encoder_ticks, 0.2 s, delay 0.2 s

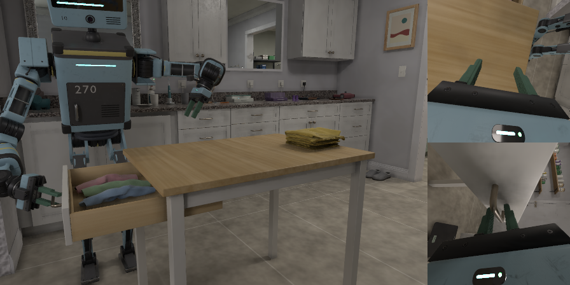R joints 50 22 -27 51 130 -44 -32, 617 -203 675, 64 74 -19, -1 26 97, 24. L joints 103 73 -81 103 112 -74 115, 465 338 910, -1 -49 -87, -100 0 1, 70. Torso joints 405. Base. Camera 1630 -150 1017, -87 45 -18, 46 89 -1
2614,2301,1746,2624,3526,1551,1687,24,3216,2883,1130,3215,3323,1207,3352,70,405,0,0,2048

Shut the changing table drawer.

2610,2303,1744,2635,3524,1556,1693,0,3215,2885,1130,3217,3323,1208,3352,70,405,0,0,2048
